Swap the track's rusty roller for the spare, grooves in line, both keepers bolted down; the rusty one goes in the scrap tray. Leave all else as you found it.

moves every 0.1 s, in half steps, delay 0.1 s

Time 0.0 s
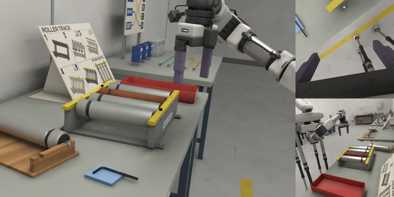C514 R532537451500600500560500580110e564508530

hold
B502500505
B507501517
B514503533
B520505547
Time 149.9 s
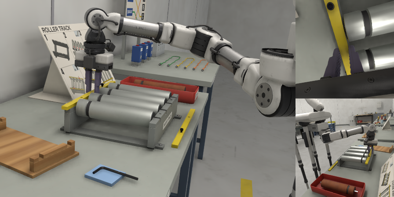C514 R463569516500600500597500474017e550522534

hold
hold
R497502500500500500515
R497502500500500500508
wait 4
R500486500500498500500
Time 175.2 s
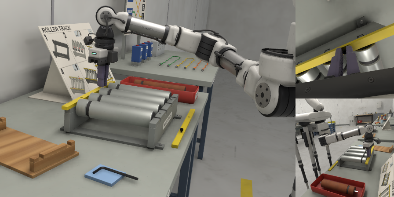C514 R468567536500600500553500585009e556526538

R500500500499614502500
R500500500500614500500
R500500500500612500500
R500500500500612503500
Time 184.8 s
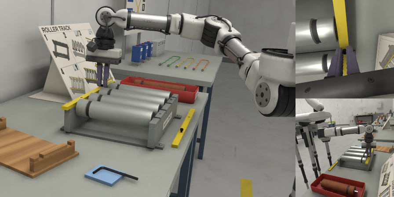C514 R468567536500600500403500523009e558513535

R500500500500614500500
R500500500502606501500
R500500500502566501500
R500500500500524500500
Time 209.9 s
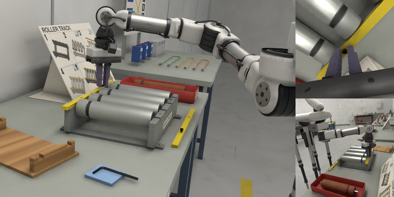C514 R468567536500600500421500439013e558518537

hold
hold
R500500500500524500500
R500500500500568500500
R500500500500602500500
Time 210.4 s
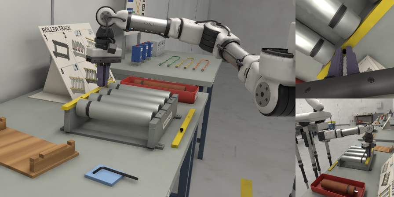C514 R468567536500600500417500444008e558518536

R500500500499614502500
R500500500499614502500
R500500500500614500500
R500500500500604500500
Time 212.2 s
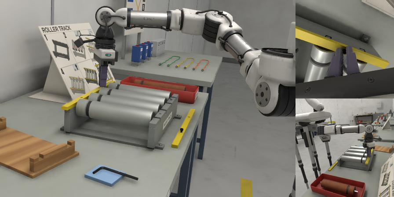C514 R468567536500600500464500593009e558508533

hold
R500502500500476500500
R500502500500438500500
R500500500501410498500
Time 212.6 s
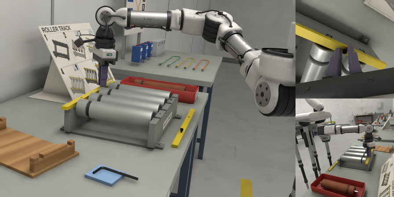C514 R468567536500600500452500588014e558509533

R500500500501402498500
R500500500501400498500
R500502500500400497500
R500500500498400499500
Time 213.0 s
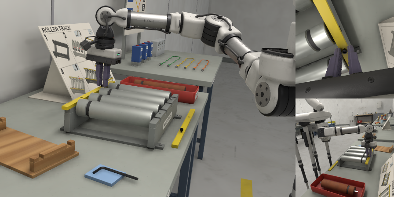C514 R468567536500600501406500534014e558512535

R500500500500400500500
R500500500500400500500
R500500500501400498500e498522506
R500500500501422498500
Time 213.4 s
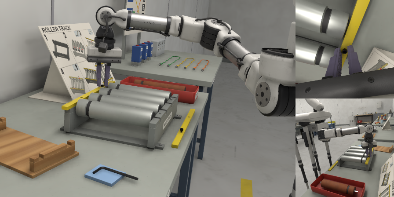C514 R468567536500600500408500462014e558516536

R500502500500460500500
hold
hold
R500498500500502500486
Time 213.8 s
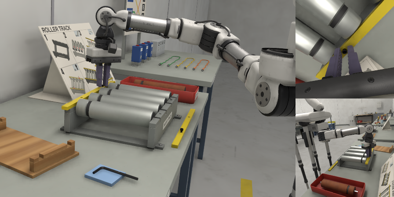C514 R468567536500600500421500439014e558518537

hold
R500500500
hold
hold
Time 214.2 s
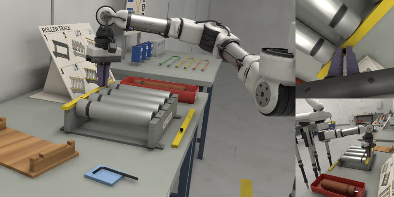C514 R468567536500600500421500439008e558518536

hold
R500502500500502500500
R500502500500510500500
R500502500500522500500
R500502500500528500500
R500500500500498500500
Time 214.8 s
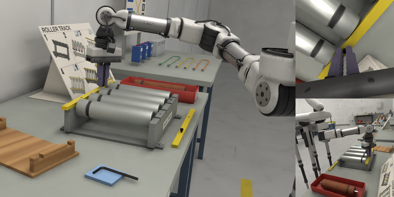C514 R468567536500600500416500445008e558518536

hold
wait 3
R500500500500500500518
hold
hold
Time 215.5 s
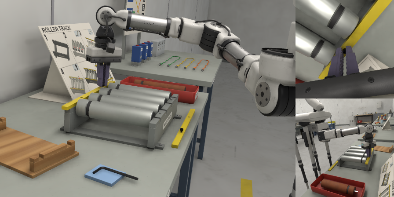C514 R468567536500600500417500444008e558518536

hold
hold
hold
hold
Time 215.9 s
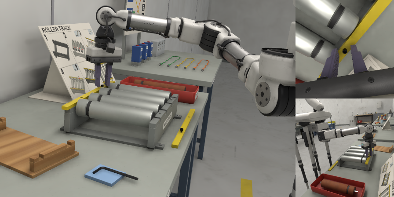C514 R468567536500600500417500444026e558518536

R504484498500496500500
R511462493500488500500
R534458479500466500500
R561468465501442498500
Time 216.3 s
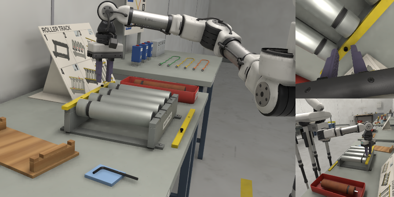C514 R470562534500600500421500439026e559516536

R583480452500420497500
R596490442498406499500
R603496438498398499500
R605494437498396499500
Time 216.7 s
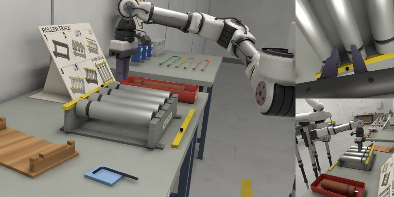C514 R488558524499600500470500405026e573514540

R605494437500396497500e583504507
R605496437500398497500e581504503
R601496439498402499500e578500498
R593496445497408497500e570500494
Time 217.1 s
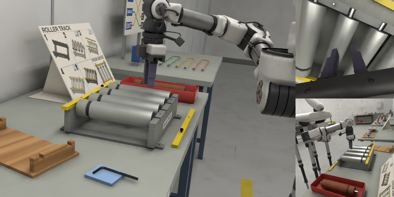C514 R510556511499600501544501410026e591516541

R584496450498418496500e562496492
R574496456498428499500e554496488
R562496461498438499500e546506495
R553496469498448499500e536506494
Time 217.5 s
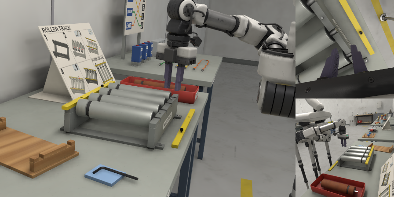C514 R527555501499600501586501448026e605516540

R540498474498458499500e533492489
R532498480498468499500e527492489
R520500488498482499500
hold
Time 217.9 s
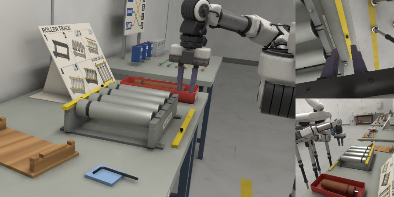C514 R535555496500600500597500475026e612515538

hold
hold
R504508514
R507518532
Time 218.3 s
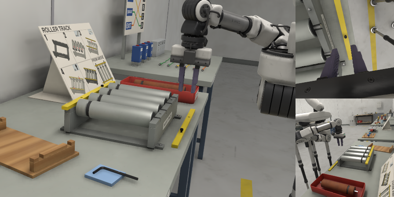C514 R535555496500600500597500475026e613516538

R511530552500498500500e546506486
R515540563e555504481
R518556562
R514574551500500500500
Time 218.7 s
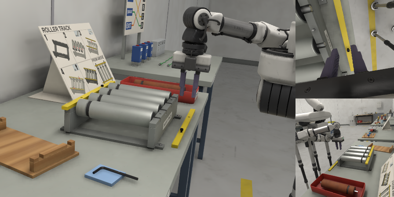C514 R538562507500600500597500476026e621518536

R508580531
R502576510
R500566500
R501556498
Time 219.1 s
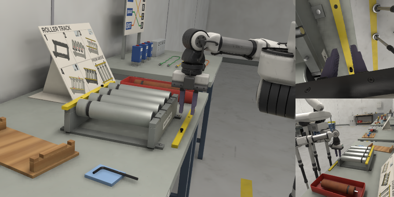C514 R540579512500600499597500476026e626529536

R500542500
R500530500
R500516500
hold
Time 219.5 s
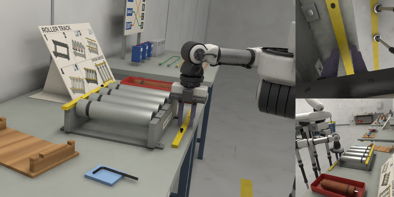C514 R540587512500600500597500476026e627533536

hold
hold
R500500500500500500474
hold
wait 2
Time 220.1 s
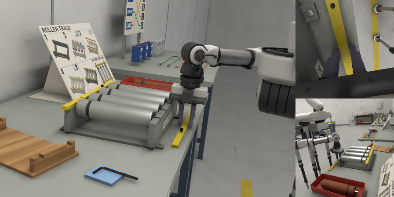C514 R540587512500600500597500476018e627534536

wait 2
R500490500
R500474500
R500454500
R500434500
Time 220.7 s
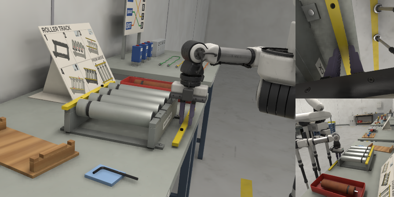C514 R540585512500600500597500476017e627532536

R500420500
R497410500
R482420490
R457448474
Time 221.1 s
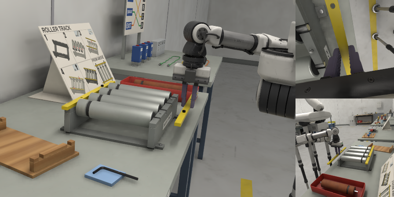C514 R540569512500600500597500476017e626524535

R440478462
R439494461500502500500
R448500466
R455502473
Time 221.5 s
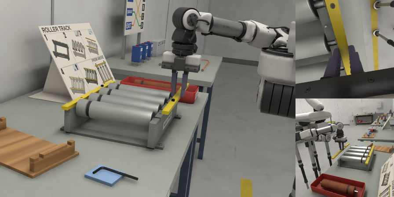C514 R529562506501600500597499476017e612517538

R469508481
R485516490
R494514495
R498506499
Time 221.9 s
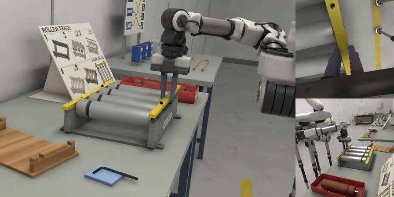C514 R522564501500600500597500475017e603515540

hold
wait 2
R500500500
hold
R499502502
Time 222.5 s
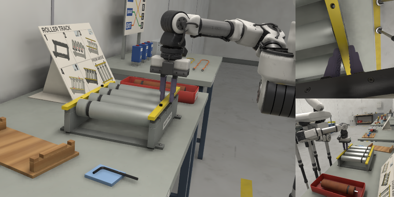C514 R522565501500600500597500475017e603515540

R499504502
R500504500
R501504498
R500506500
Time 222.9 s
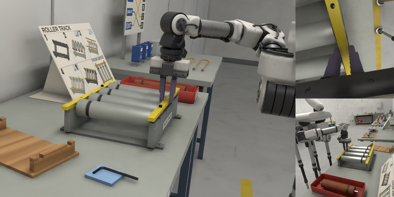C514 R522566501500600500597500475017e603516540

R500508500
R500508500
R500508500
R500508500
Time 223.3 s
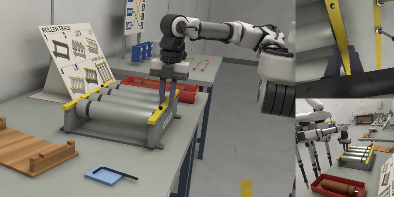C514 R522568501500600500597500475017e603517540

R500506500
R500500500
hold
hold
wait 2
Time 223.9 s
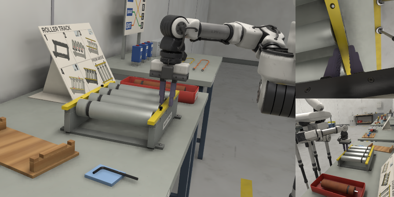C514 R522568501500600500597500475017e603517541

hold
R500500500500500500515
R500500500501500498508
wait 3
R498486499502496501500
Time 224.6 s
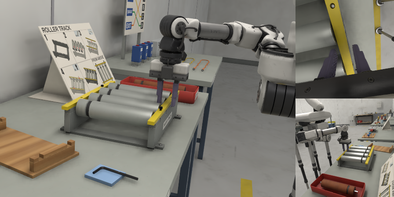C514 R522568501501600500597499475032e602517541

R500466497502490501500
R498462490500466500500
R494476479500430500500
R490490471501406498500
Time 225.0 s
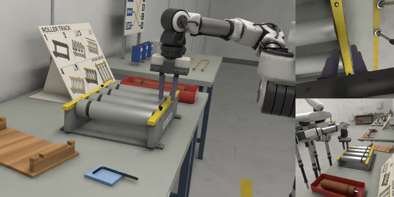C514 R522563500500600501599500487025e601516540

R492498469501400498500e468504504
R492500469498400499500e472500502
R495500469498400499500e473498501
R492502469498398499500e473498501
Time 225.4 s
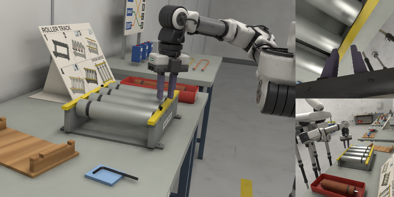C514 R520562494500600501584499555025e594518542

R492502469500398500500e467506501
R495500469500400500500e473496498
R495500469500400500500e470504501
R493504471501404498500e459522505
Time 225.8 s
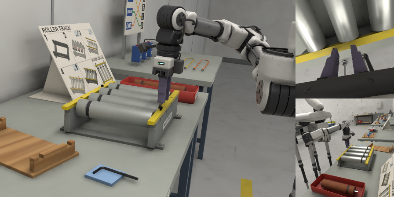C514 R518562488500600501524499597025e588518542

R492512472500408497500e452538507
R496520481498432499500
R498522490500468500500
R500518497500492500500
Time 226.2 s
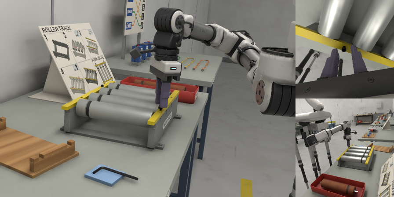C514 R517564482500600500462500592025e580525543

R500508500500498500500
hold
hold
R500500500500502500475
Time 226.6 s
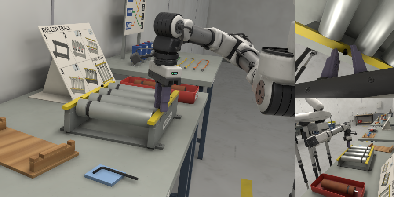C514 R517566482500600501458500591025e580526544

hold
hold
hold
hold
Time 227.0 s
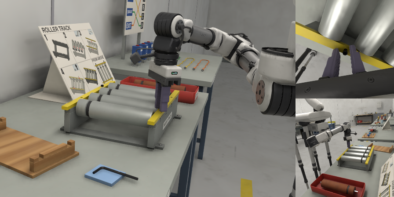C514 R517566482500600501458499591009e580526544

hold
hold
hold
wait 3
R500500500500528500500
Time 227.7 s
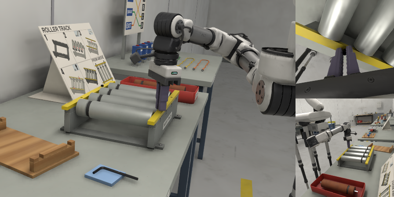C514 R517566482500600501458499591009e580526543

R500500500500574500500
R500500500502604501500
R500500500502612501500e523444488
R500500500500612503500
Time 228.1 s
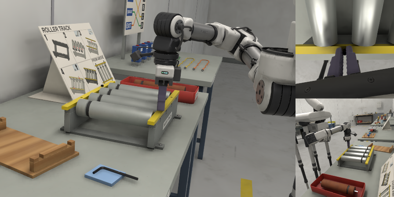C514 R517566482500600501513499599009e582521543

R500500500499614502500
R500500500500614500500e512468492
R500500500500614500500e504484495
R500500500502612501500e500498500
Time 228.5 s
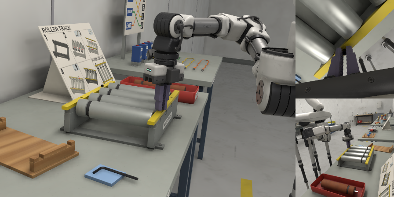C514 R517566482501600501582499557009e586510540

R498500499502612501500e500502503
R498500499500614503500e501498498
R498500499500614503500e500504503
R498500499500614503500e502500501
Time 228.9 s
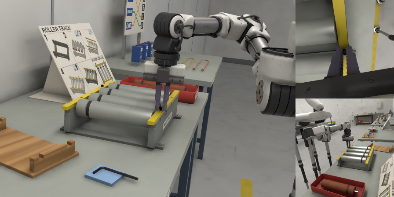C514 R517566482501600501597500477009e586510539

R498500499499612502500e500502500
R498502499499612502500e500504500
R498502499500614503500e501498498
R498502499500614503500e499506502
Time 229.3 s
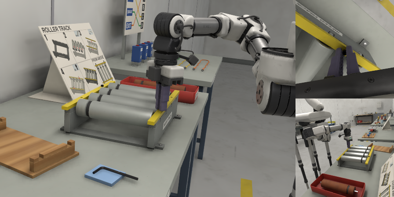C514 R517566482501600501549500413009e586510540

R498502499502614501500e502498501
R498502499500614500500e497500500
R497502500500614503500e499504502
R497502500500612503500e500502500
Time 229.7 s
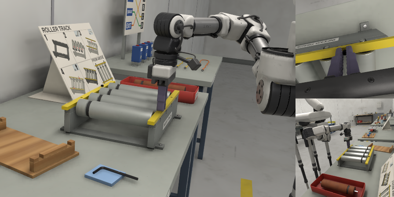C514 R517566482501600501467501406009e586510539

R497502500502612501500e499502502
R497502500500614500500e500498500
R499502502499614502500e504502501
R499502502500614503500e505492497
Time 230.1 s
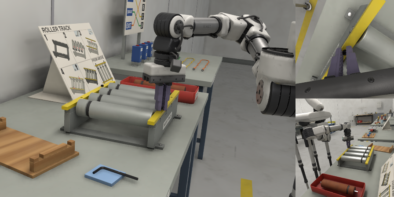C514 R517567482501600500408501461008e586510539

R499502502502612501500e501496498
R499502502502584501500
R499502502500540500500e501496498
hold
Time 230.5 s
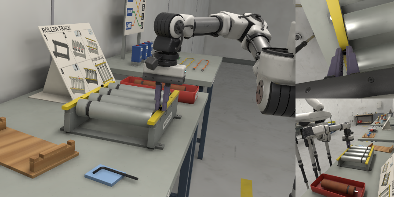C514 R517567482500600501404500528008e587508539

hold
R500500500500500500500
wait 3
R500500500500500500515
R500500500500500500506
hold
hold
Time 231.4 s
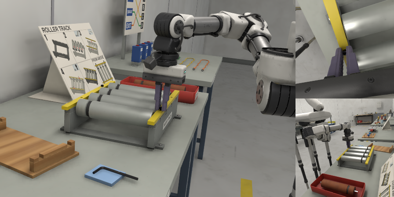C514 R517567482500600500405500530008e587508539

R500500500500494500500
R500500500500456500500
R500500500500414500500
R499502502500392500500
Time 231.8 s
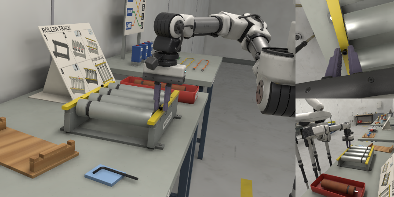C514 R517567482500600500401500517014e586510540

R500502500501388498500e476558516
R500500500501388498500
R500500500500388500500e492522504
R500500500500388500500e497508500
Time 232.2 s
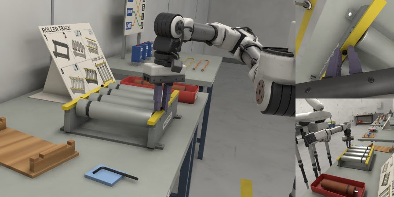C514 R517567482500600501420501441014e582522543

R500500500501388498500e498496499
R498500499500386497500e493508502
R500500500498386499500e503498500
R500500500498388499500e506492500
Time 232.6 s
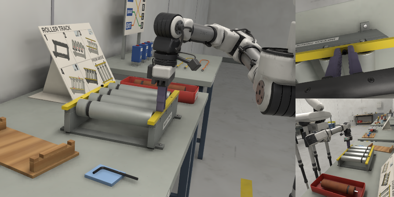C514 R517567482501600501490501401014e581523543

R502500501500388500500e501498498
R500500500500388500500e497506500
R500500500500386500500e500502500
R500498500500386500500e503490497
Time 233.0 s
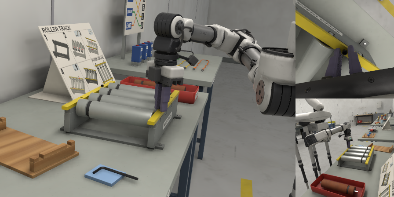C514 R517567482500600501566500425014e581523543

R500500500498388499500e500502500
R500500500500388497500e497500500
R500500500500388500500e500502500
R500500500500388500500e503496500
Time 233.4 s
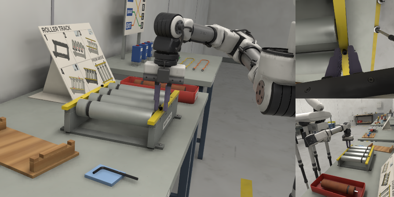C514 R517567482501600501600499499014e581522543

R500500500500386500500e497506500
R500500500501386498500e498496499
R500500500500388497500e503492500
R500500500500388497500e500498500
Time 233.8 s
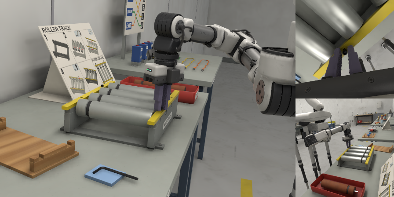C514 R517567482500600501568499574014e581522543

R500500500498388499500e499506502
R500500500500386500500e499506502
R500498500500392500500
R500500500500428500500
